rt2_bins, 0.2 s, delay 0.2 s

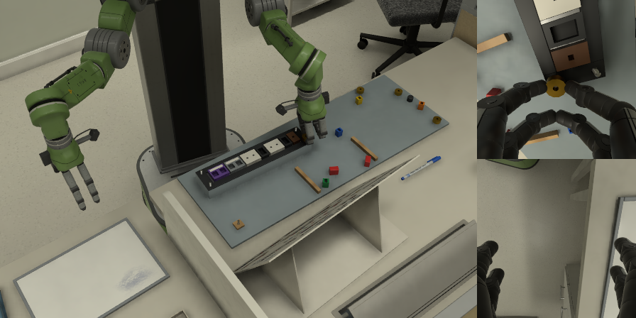R 407 -428 92, 0 0 -100, 97 25 0, 126, tips 18 -74 147, 18 74 147, -18 74 147, -18 -74 147. L 461 202 69, 2 14 -99, -99 16 0, 17, tips 19 15 145, 18 -18 146, -18 -6 142, -18 6 142. Base. Camera 1370 -361 1129, -63 24 -74, 37 93 -2

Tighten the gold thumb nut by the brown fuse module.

0 128 128 128 128 128 128 0 128 128 128 128 128 128 128 128 128 128 128 128 131 123 128 128 126 45 249 128 136 131 128 116 132 128 123 130 128 133 130 128 128 128
